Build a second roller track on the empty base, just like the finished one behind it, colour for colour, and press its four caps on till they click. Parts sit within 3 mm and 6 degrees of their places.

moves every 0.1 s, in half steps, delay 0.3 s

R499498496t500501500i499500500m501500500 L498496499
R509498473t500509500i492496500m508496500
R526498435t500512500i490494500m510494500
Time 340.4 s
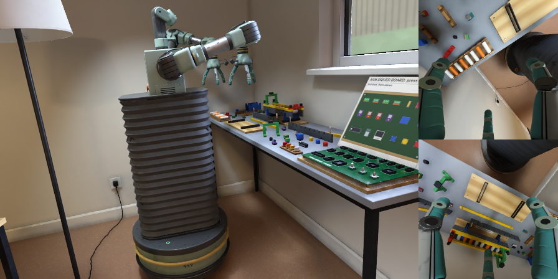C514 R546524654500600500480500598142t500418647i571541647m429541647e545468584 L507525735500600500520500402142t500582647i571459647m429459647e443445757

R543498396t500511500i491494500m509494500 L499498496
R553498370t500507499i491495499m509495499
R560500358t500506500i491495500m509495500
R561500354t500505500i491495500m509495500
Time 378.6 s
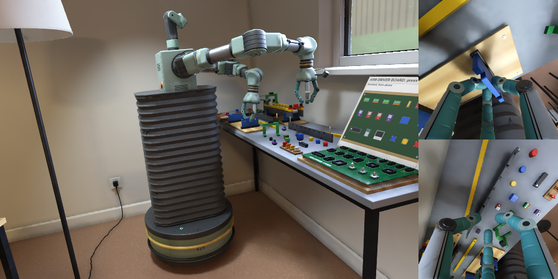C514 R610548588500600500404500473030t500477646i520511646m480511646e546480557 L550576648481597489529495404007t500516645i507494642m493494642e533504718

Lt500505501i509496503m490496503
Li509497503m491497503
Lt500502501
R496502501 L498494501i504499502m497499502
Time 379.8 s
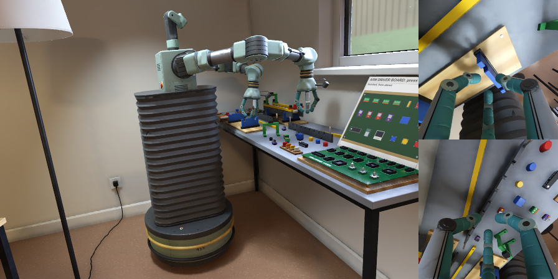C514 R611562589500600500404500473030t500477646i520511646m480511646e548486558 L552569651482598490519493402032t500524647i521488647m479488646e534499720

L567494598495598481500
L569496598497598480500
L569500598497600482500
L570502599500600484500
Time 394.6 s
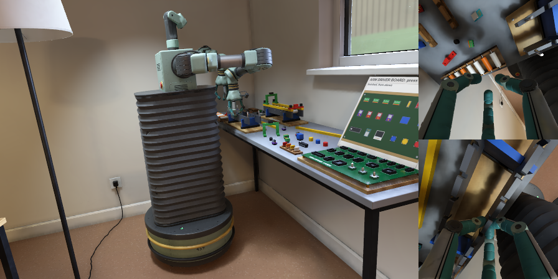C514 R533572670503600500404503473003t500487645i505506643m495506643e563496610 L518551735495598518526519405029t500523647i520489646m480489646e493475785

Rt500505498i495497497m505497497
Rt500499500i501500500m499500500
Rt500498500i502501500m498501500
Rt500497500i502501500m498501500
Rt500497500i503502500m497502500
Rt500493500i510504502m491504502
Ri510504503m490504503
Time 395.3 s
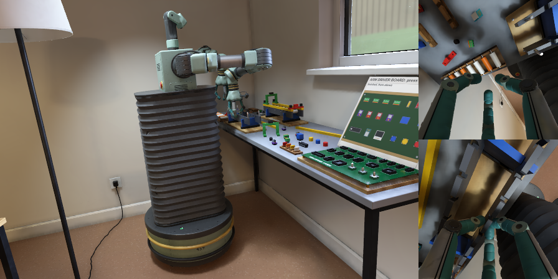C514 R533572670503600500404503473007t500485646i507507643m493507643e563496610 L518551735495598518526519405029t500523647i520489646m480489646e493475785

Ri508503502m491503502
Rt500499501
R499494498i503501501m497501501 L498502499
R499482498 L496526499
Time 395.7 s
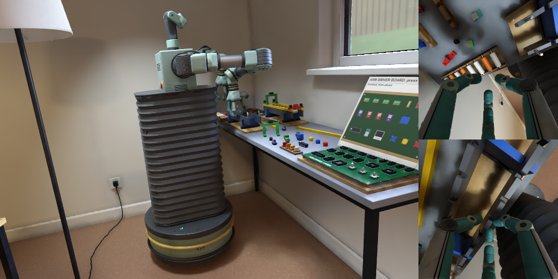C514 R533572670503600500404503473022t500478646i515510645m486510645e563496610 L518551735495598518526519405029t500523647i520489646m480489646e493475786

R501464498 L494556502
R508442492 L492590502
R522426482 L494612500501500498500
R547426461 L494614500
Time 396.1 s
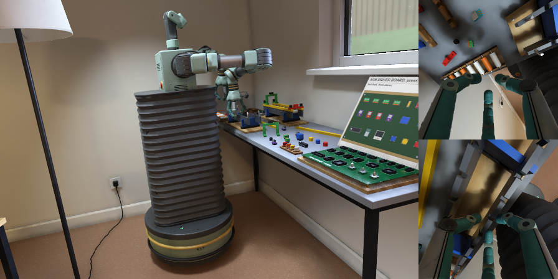C514 R533572670503600500404503473029t500477647i519512646m480512646e563496610 L518551735495598518526519405029t500523647i520489646m480489646e494476786

R573434441501500502500 L495600497
R594450425 L497568497
R606464416
R611476413501500502500
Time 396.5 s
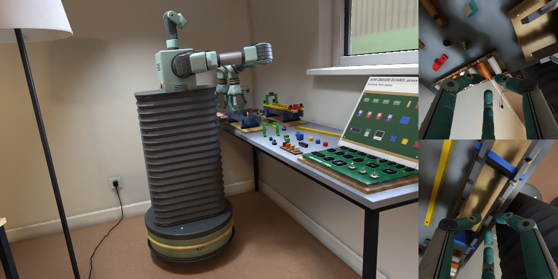C514 R536563668503600500404503473030t500477647i520512647m480512647e563489606 L517566735495598519526519405029t500523647i520489646m480489646e496485785

R613484410
R615488410499500502500
R615492410 L498498501
R615496410
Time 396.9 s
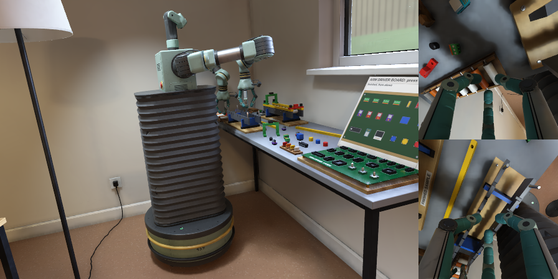C514 R551557657502600500404502473030t500477647i520512647m480512647e561483589 L517575735495598519526520406029t500523647i520489646m480489646e498492785

R611502413
R599510422500500500500
R582514435
R555512457
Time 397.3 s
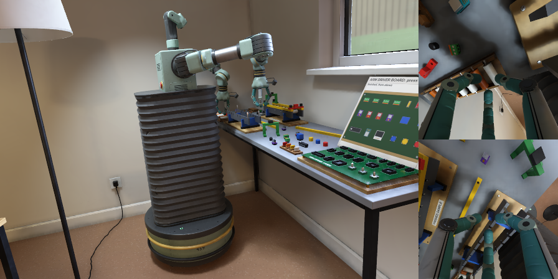C514 R569555644501600500404501473030t500477647i520512647m480512647e556482575 L517575735496598519526519406029t500523647i520489646m480489646e498492785

hold
R511502489
hold
hold
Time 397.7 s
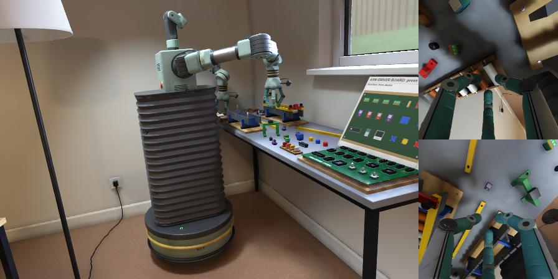C514 R583557633500600500404500473030t500477647i520512647m480512647e554483570 L517575735496598519526519406029t500523647i520489646m480489646e497492785

hold
hold
hold
R497496503
hold
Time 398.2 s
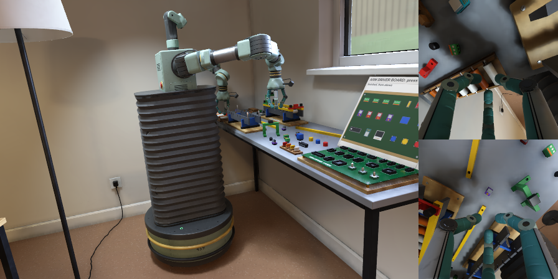C514 R584558631500600500404500473030t500477647i520512647m480512647e554484569 L517575735496598519526519406029t500523647i520489646m480489646e497492785

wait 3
L498512501498500501500
L498526501
L496542501
L496546501
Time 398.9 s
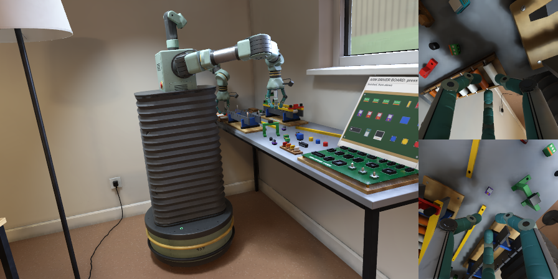C514 R584558632501600500404501473030t500477647i520512647m480512647e554484569 L517575735496598519526519406029t500523647i520489646m480489646e497492785

L496536499
L498522499
hold
hold
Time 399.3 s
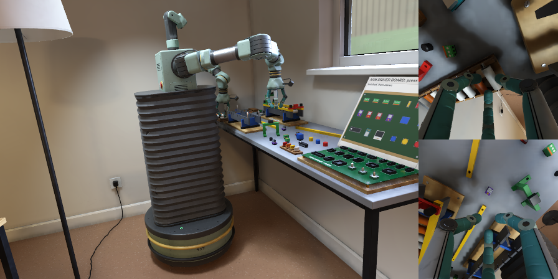C514 R584558632501600500404501473030t500477647i520512647m480512647e554484569 L517580735495598518526519405029t500523647i520489646m480489646e498495785

hold
R498498501
Lt500501499
hold
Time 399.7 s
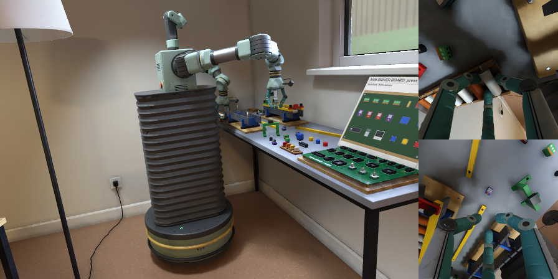C514 R584558632501600500404501473030t500477647i520512647m480512647e554484569 L517583735495598518526519405030t500523647i520488647m480488646e498497785

Lt500498499i499501499m501501499
L498502499t500494499i494504498m505503498
Lt500491498i490506496m509506496
L498504499t500491497i490506495m510506495
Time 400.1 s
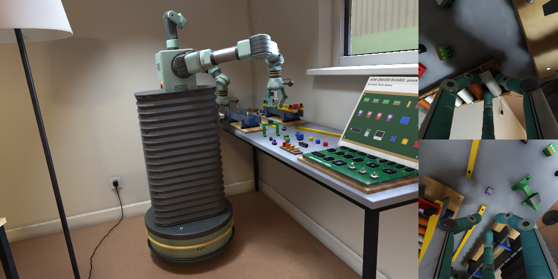C514 R584558632501600500404501473030t500477647i520512647m480512647e554484569 L517583735495598518526519405030t500523646i520488647m480488646e498497785

Lm509506496
L498502501t500492497i494506497
hold
hold
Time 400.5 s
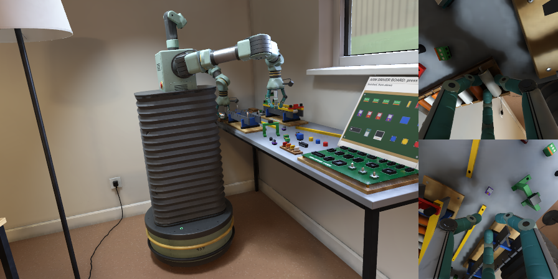C514 R584558632501600500404501473030t500477647i520512647m480512647e554484569 L517584735495598518526519405022t500520646i514489645m485489645e498498785

L498486501t500493497i496505498m503505498
L498468499498500501500t500494498i498505499m502505499
L499442498t500495498m501504499
L501418496496500499500i499504499
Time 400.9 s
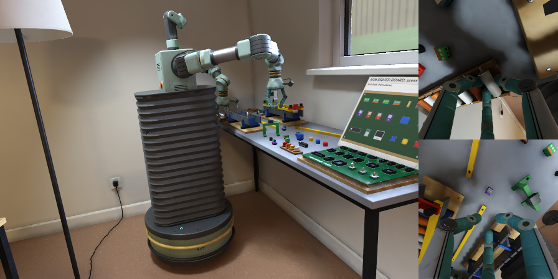C514 R584558632501600500404501473030t500477647i520512647m480512647e554484570 L517584735495598518526519405020t500520646i513489644m487489644e498498785

L505394486495500497500t500495498m501503499
L509380473491500498500
L520380449491500496500i500503499m500503499
L532392425489500497500
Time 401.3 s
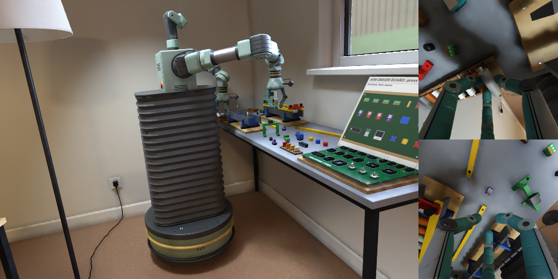C514 R584558632500600500404500473030t500477647i520512647m480512647e554484570 L517576735495598517526517405021t500521646i513489645m487489644e497494786

L543422404487500497500
L553450387487500497500t500495498m500503500
L556476376487500497500
L557496371487500497500
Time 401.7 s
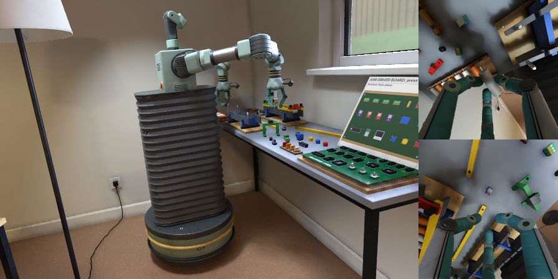C514 R584558632501600500404501473030t500477647i520512647m480512647e554484569 L521559727497599512527512404021t500521646i514489645m486489644e497484784

L556518376486500495500
L549538388487500497500
L536554418
L522560449493500498500
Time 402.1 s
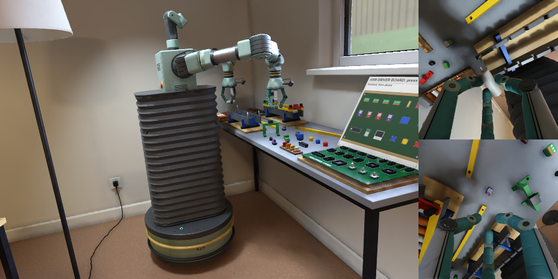C514 R584558632500600500404500473030t500477647i520512647m480512647e554484570 L530555709499600505527506404022t500521646i514489645m486489645e509482773

L508548477
hold
hold
hold
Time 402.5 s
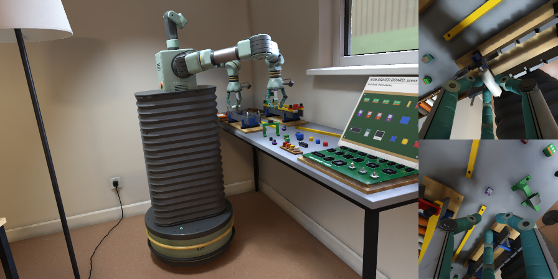C514 R584558632500600500404500473030t500477647i520512647m480512647e554484569 L535563696499600501527501404022t500521646i514489645m486489645e519489762

hold
hold
hold
hold
L497498503
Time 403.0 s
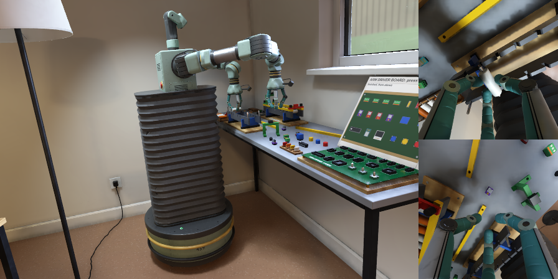C514 R584558632501600500404501473030t500477647i520512647m480512647e554484569 L536565695500600500527500404022t500521646i514489645m486489645e519492762

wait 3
L499504502499500502500
L501510504498500507500
L501516504
L501518502
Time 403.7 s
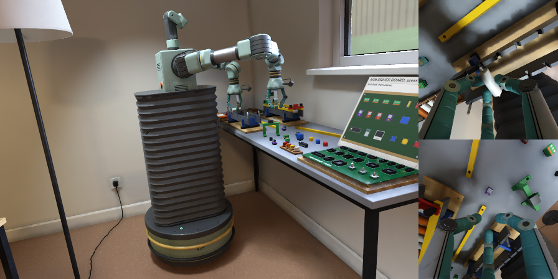C514 R584558632501600500404501473030t500477647i520512647m480512647e554484569 L536565696500600500527500404022t500521646i514489645m486489645e519492762

L498518501
L498516501
L498512501
hold
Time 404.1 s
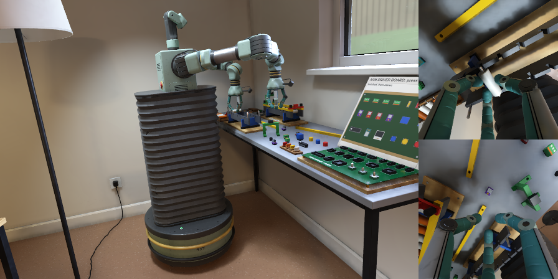C514 R584558632500600500404501473030t500477647i520512647m480512647e554484569 L536568696497600499527500404022t500521646i514489645m486489645e519494762

hold
hold
Lt500496498
Lt500498499i502502501m498502500
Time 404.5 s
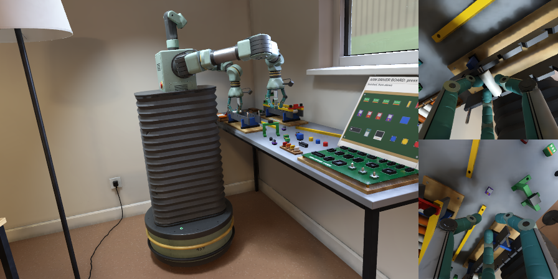C514 R584558632501600500404501473030t500477647i520512647m480512647e554484569 L536570696497600499527500404021t500521646i513489644m486489645e519495762

Lt500501500i506500502m495499501
Lt500503500i509498502m492498502
Lt500503500i509498502m492498502
Li510498502m492498502
Li511497503m491498502
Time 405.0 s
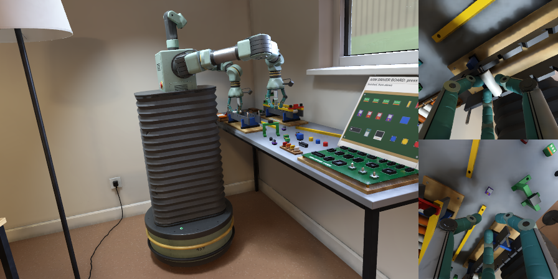C514 R584558632501600500404501473030t500477647i520512647m480512647e554484569 L536570696497600499527500404023t500522647i513489645m485489645e519496762

Li513497503m491497502
L496498501i514497503m490497502
L497484503i515497504m489497503
L497464505i515497504m489497503
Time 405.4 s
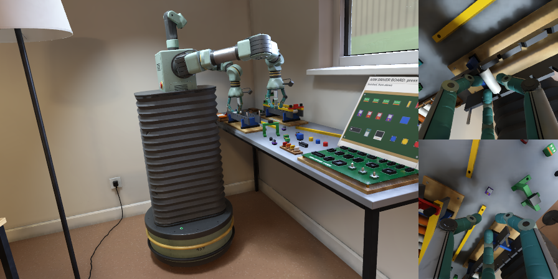C514 R584558632501600500404501473030t500477647i520512647m480512647e554484569 L536570696497600499527500404028t500525647i515488645m483488645e519495762

L493438512500500500500i514497504m489498503
L488416526502500499500i511498502m492499502
L473408555506500500500i502500500m499500500
L460416585511500501500i493501499m505501499
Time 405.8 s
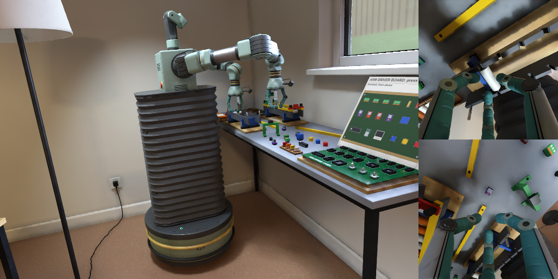C514 R584558632500600500404500473030t500477647i520512647m480512647e554484570 L536567696497600499527500404037t500525647i524487647m477486647e519494762

L447438611513500501500i491502498m506501498
L441462627513500503500m505501499
L436486635513500503500
L436504635515502502500
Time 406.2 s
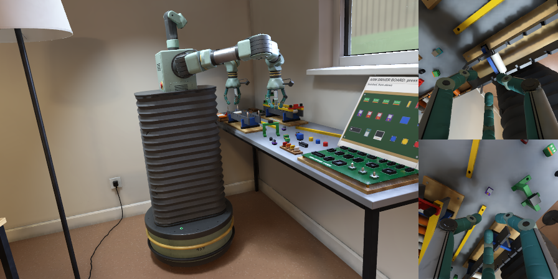C514 R584558632501600500404501473030t500477647i520512647m480512647e554484569 L532554704497600503527503404041t500525647i527486648m474486648e515485767

L438526632515502502500
L440546626515500502500
L448576607513500503500
L458598585513500501500
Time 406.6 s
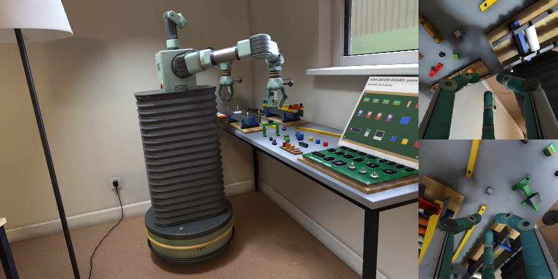C514 R584558632501600500404501473030t500477647i520512647m480512647e554484569 L523552724496599509526510404036t500525647i523488647m478487647e501479781

L472608557
L482602534508502500500
L490574515
hold
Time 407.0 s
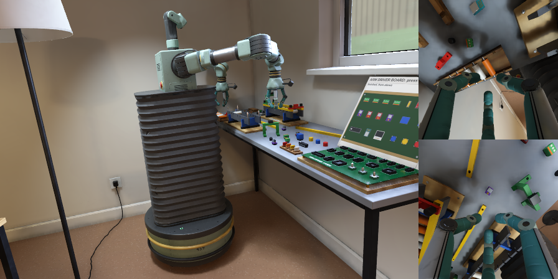C514 R584558632501600500404501473030t500477647i520512647m480512647e554484569 L516564741495599516526517405035t500525647i523488647m478487647e489483790

hold
hold
hold
hold
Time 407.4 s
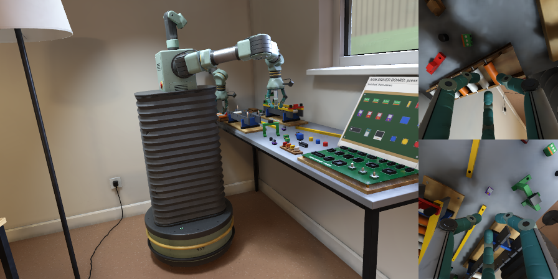C514 R584558632500600500404500473030t500477647i520512647m480512647e554484570 L515575744495598519526519405035t500525647i523488647m478487647e488491791

hold
hold
L499498498
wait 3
L498510499t500497500i497501500m503502500
L498524499t500497499i495502498m505503498
L498538499t500498500i498501500m502501500
L499544498t500497499i497502499m503502499
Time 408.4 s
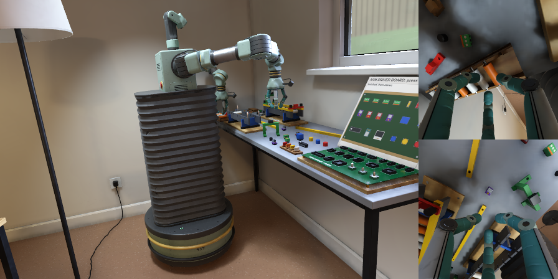C514 R584558632501600500404501473030t500477647i520512647m480512647e554484570 L515575744495598519526519405035t500525647i522488647m478487647e488491791

L498536499t500501501i501499501m499499501
Lt500501501i501500501
hold
Lm499500500
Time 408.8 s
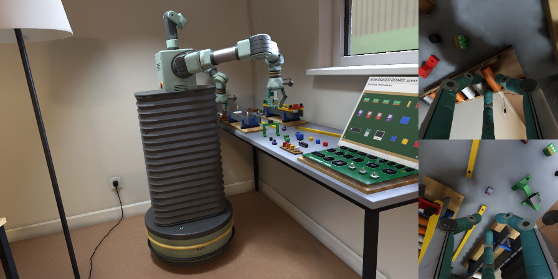C514 R584558632501600500404501473030t500477647i520512647m480512647e554484569 L515581744495598519526519405027t500522646i519489646m482489646e489495791

hold
hold
hold
L499500498t500497500i498502500m501501500
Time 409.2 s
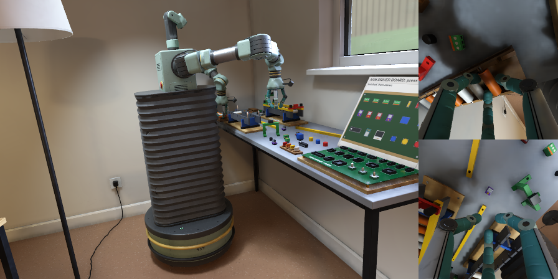C514 R584558632501600500404501473030t500477647i520512647m480512647e554484570 L514583744495598519526519405030t500523647i520488647m481488647e490497790

L499502498t500497499i497502499m502502499
Lt500493497i492505496m507505497
L499502498t500491496i489507494m511507495
Li489508495m511507495
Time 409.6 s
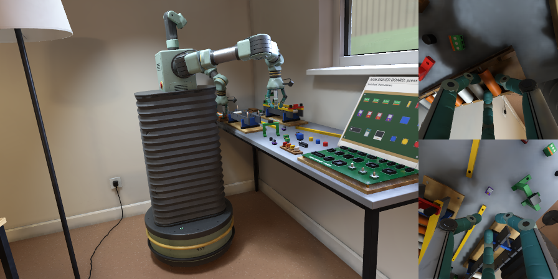C514 R584558632501600500404501473030t500477647i520512647m480512647e554484570 L514583744495598519526519405029t500522647i519488647m481488647e490497790

Lt500492497i494508497m507507497
L498500499t500491496i498508498m503507498
Lm501507498
Lm501508498
